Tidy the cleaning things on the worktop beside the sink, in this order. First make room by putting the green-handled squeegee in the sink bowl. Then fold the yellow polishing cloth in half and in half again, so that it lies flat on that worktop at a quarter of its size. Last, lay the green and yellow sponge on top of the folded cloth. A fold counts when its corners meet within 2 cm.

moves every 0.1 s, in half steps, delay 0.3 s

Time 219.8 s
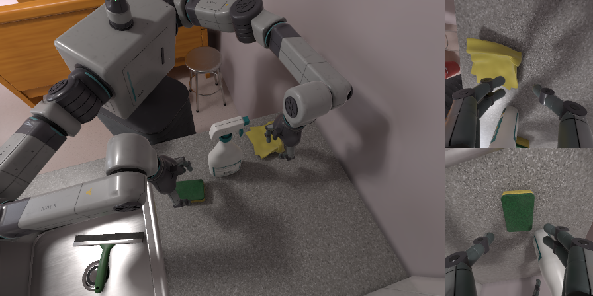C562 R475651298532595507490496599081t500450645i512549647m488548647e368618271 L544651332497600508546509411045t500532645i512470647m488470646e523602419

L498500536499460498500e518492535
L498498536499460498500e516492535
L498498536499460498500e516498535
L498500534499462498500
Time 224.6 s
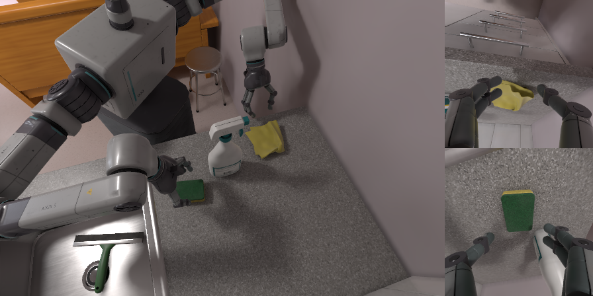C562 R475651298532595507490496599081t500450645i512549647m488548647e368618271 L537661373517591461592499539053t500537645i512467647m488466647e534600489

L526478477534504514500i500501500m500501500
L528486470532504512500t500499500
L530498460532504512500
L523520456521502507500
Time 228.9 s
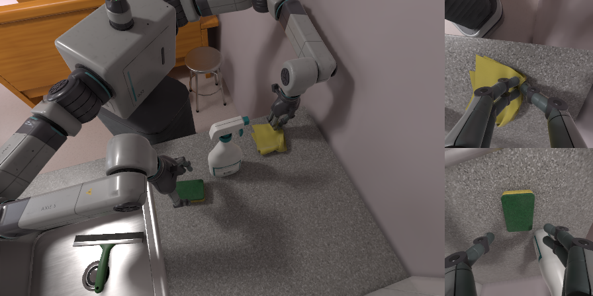C562 R475651298532595507490496599081t500450645i512549647m488548647e368618271 L552665360500600500594500534000t500510647i512493648m488495648e536600453

L501496502
hold
hold
hold
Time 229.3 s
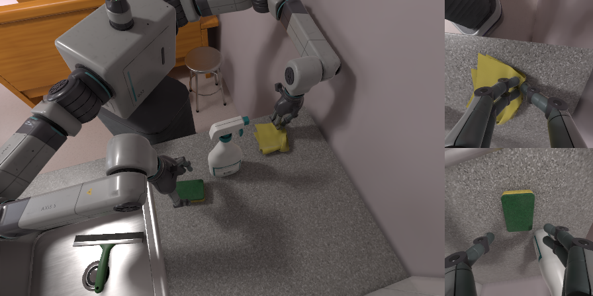C562 R475651298532595507490496599081t500450645i512549647m488548647e368618271 L554664360500600500594500534000t500510647i512493648m488495648e536601453

L499502504
L499506504e499500494
L501508504
L501506502
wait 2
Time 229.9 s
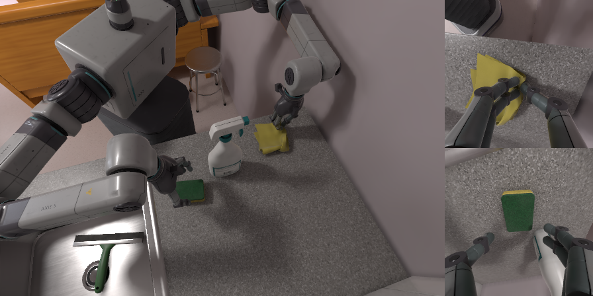C562 R475651298532595507490496599081t500450645i512549647m488548647e368618271 L554665360500600500594500534000t500510647i512493648m488495648e536600452

hold
L501498504500500498500t500486493i500510494m500511494
L503498505501500494500t500497496i500500497m500499497
L505496505502500492500t500509499i500488499m500486499
L505496505502500490500t500514499i500485499m500483499
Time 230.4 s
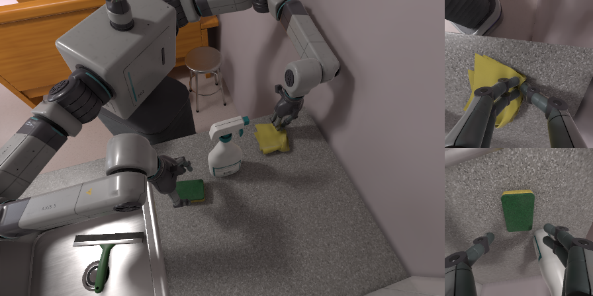C562 R475651298532595507490496599081t500450645i512549647m488548647e368618271 L554666360500600500594500534000t500510647i512493648m488495648e536600452

L509496506502500490500t500515500i500484500m500483500
L513498507503500488500t500508500i500491500m500490500
L517496508503500488500m500496500
L519496509502500490500
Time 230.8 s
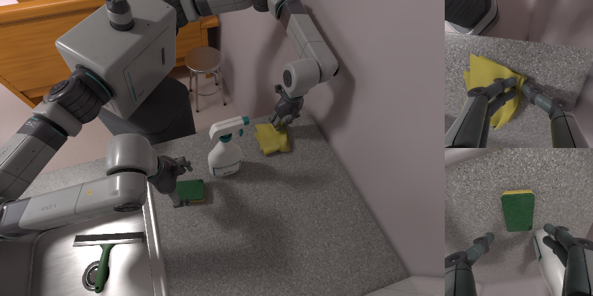C562 R475651298532595507490496599081t500450645i512549647m488548647e368618271 L556666360505600501594495534014t500516645i512485646m488486647e536599452

L520494509501500494500
L520494509
L517486508
L509476506
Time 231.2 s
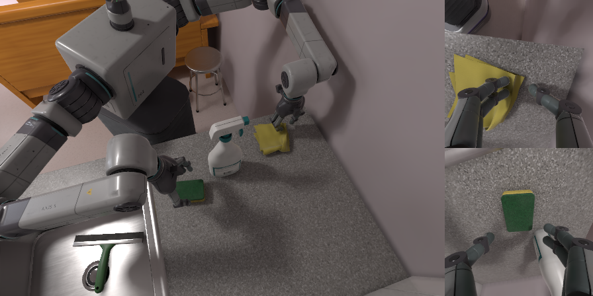C562 R475651298532595507490496599081t500450645i512549647m488548647e368618271 L560666361513599503593486534031t500525645i512477646m488477646e535598452

L501460502
L493452503
L479458503499504504500
L462474505498506510500
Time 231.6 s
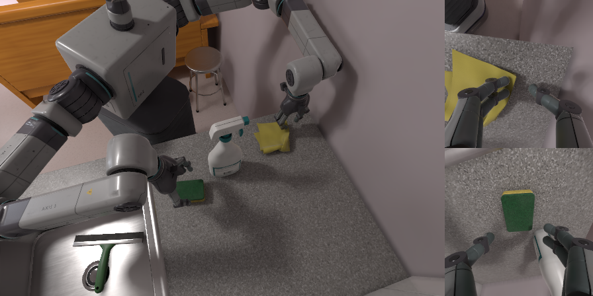C562 R475651298532595507490496599081t500450645i512549647m488548647e368618271 L563663362514599504593486534031t500525645i512477646m488477646e535596453

L445482507496510516500
L434480509495512519500
L443482507496512516500
L457486506497508512500
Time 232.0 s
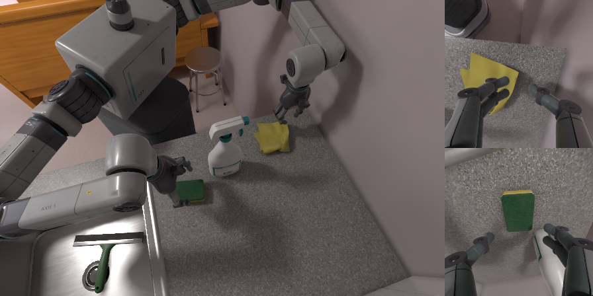C562 R475651298532595507490496599081t500450645i512549647m488548647e368618271 L557656362510600502595490531031t500525645i512477646m488477646e535595455

L476492505498504508500
hold
hold
hold
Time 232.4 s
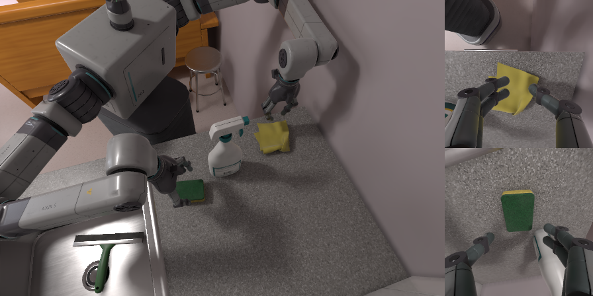C562 R475651298532595507490496599081t500450645i512549647m488548647e368618271 L547653363500600499597500525031t500525645i512477646m488477646e535595458

hold
L484510496502498499500
L467524490505496497500
L453542483507494497500
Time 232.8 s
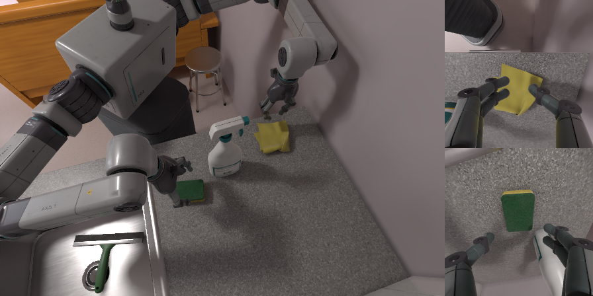C562 R475651298532595507490496599081t500450645i512549647m488548647e368618271 L546653363499600499597502524031t500525645i512477646m488477646e535595458

L451550482507494497500e497508462
L462552489505496497500e497508468
L481544495502496499500
L491534502
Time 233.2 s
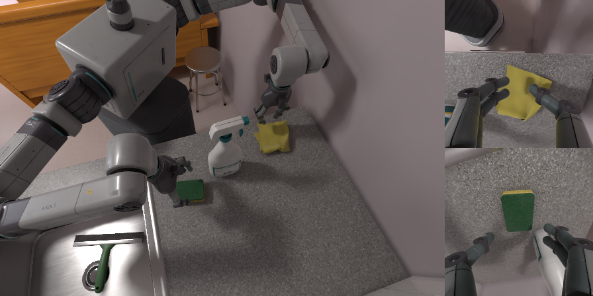C562 R475651298532595507490496599081t500450645i512549647m488548647e368618271 L541658361500600502596499527031t500525645i512477646m488477646e535596454

L499524504500500500500
L499512504
hold
Lt500500501
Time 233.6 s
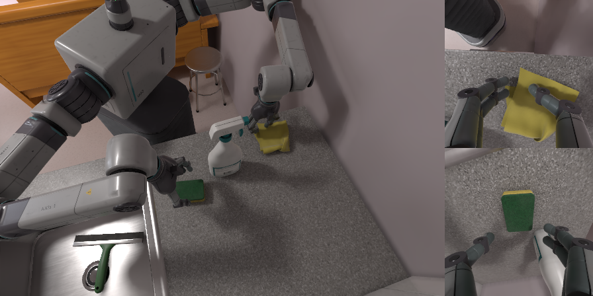C562 R475651298532595507490496599081t500450645i512549647m488548647e368618271 L536669359501600505596498529031t500525645i512477646m488477646e535598450

L500500502
Lt500497499i500503499m500503499
L500502502501500496500t500493498i500505499m500506499
L498502501501500494500t500495498m500505499
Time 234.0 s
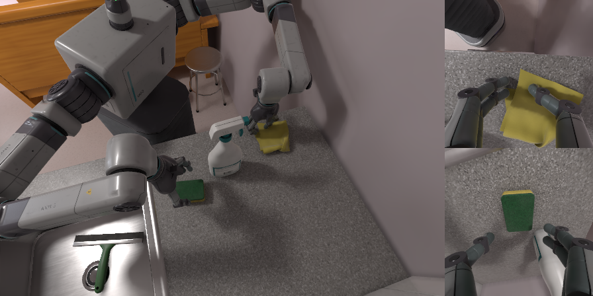C562 R475651298532595507490496599081t500450645i512549647m488548647e368618271 L536669359501600505596497529030t500524645i512477646m488477646e535598450

L498500501501500494500t500497500i500502500m500502500
L500500502
L500502502t500501501
hold
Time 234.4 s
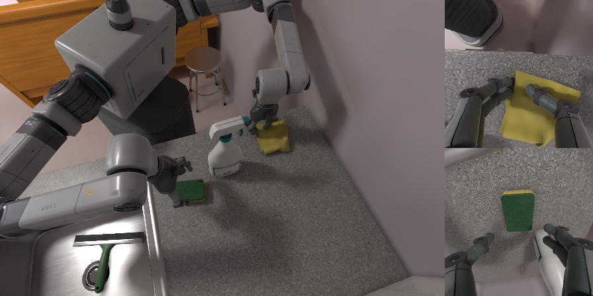C562 R475651298532595507490496599081t500450645i512549647m488548647e368618271 L536670359504600506596494529021t500519644i512481645m488482645e535598449

Li500499501m500499501
Lt500502501
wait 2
L499502504t500498500i500502500m500501501
L497502503t500494498i500506498m500504499
L496500501t500489496i500509497m500508498
L494500501t500489496i500509497m500508498
L494500501
Lt500495499i500505499m500505499
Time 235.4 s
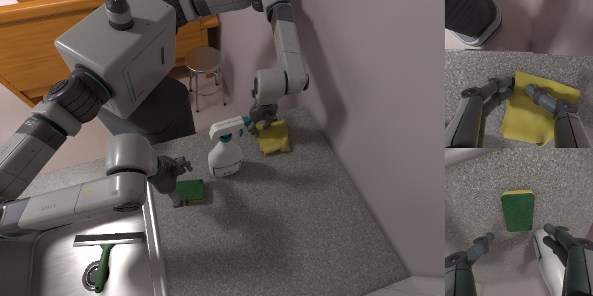C562 R475651298532595507490496599081t500450645i512549647m488548647e368618271 L535670359505600506595493529016t500517644i512483646m488484645e535597449

L497500503t500496500
Li500504500m500503500
Lm500503500
Lt500498500i500502500m500502500
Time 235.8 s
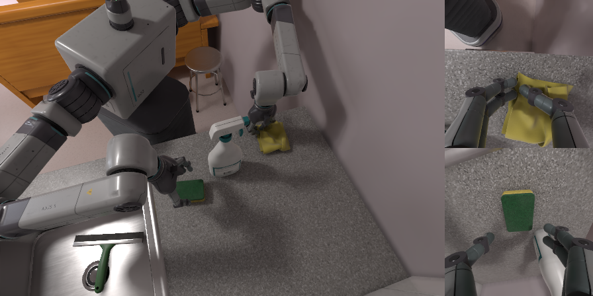C562 R475651298532595507490496599081t500450645i512549647m488548647e368618271 L535670358505600506595493529001t500509641i512490643m488491643e534598448

Lt500500501i500500501m500501501
L500496502t500502501i500498501m500499501
L499490504t500503502m500498502
L497488503i500499501m500498501
L496490501t500503502i500499501m500498501
L494492501
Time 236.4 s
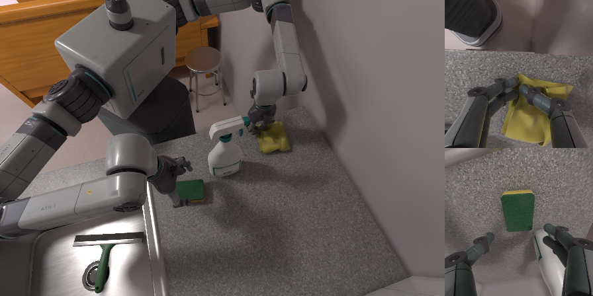C562 R475651298532595507490496599081t500450645i512549647m488548647e368618271 L535670358505600506595493529001t500509643i512490645m488492645e534597448

hold
hold
Lt500503501i500497501m500496501
hold
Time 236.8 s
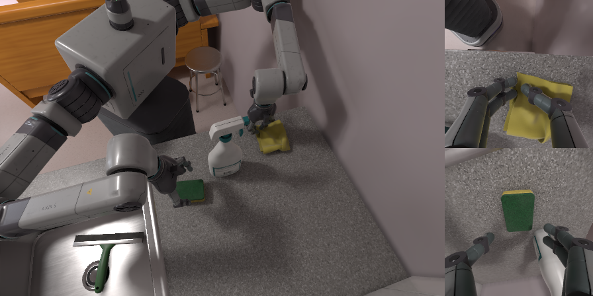C562 R475651298532595507490496599081t500450645i512549647m488548647e368618271 L534669358505600506595493529006t500512645i512489646m488489646e534597448

L498486501t500503500
L494468501m500498500
L494470501
hold
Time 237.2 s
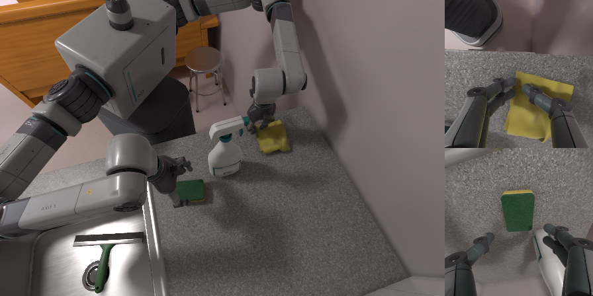C562 R475651298532595507490496599081t500450645i512549647m488548647e368618271 L534668358505600506596493529011t500515646i512486647m488486647e534596448

L497498503
hold
Lt500501500i500498500m500499500
L500496500500506500500t500507500i500493500m500493500
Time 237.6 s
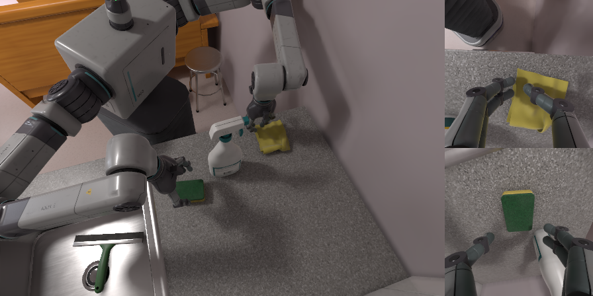C562 R475651298532595507490496599081t500450645i512549647m488548647e368618271 L533664358505600506596493529013t500516645i512486647m488485647e534595448

L500494498498514501500t500512500i500487500m500488500
L499492496498524501500t500516500i500483500m500484500
L499490494498532501500t500518500i500482500m500482500
L498488489497538503500t500515500i500485500m500485500
L498490489497540503500
